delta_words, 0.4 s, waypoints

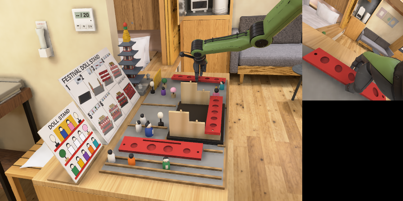R 219 555 1367, -2 100 2, 35 -2 93, 48, tips 15 14 125, 24 76 125, 6 76 125, -10 42 58. Base. Camera 592, -3 45 89, 100 7 0

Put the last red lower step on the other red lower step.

R left 58 up 74 near 32 tipaway 4 ccw 14 tipleft 5 close 14t503542487i498478494m499479493r500501498 B500500500
